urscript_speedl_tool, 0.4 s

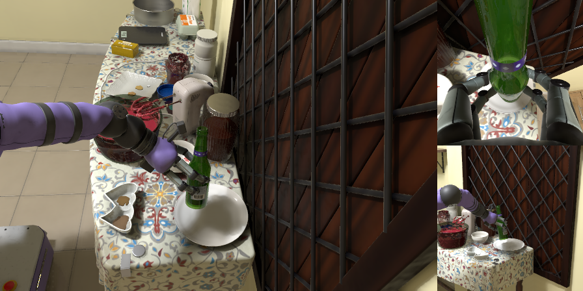R 17 627 528, 76 65 -1, 23 -28 -93, 44, tips 18 -31 146, 18 29 146, -18 30 146, -18 -31 146. Camera 769, 8 69 72, 99 -11 0

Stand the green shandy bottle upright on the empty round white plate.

speedl(in_tool([-0.012, 0.026, 0.096, 0.08, 0.08, 0.65]), a=5)
rq_move(196)
set_thumb([0.000, 0.000, 0.000])
set_index([0.000, 0.000, 0.000])
set_middle([0.000, 0.000, 0.000])
set_ring([0.000, 0.000, 0.000])
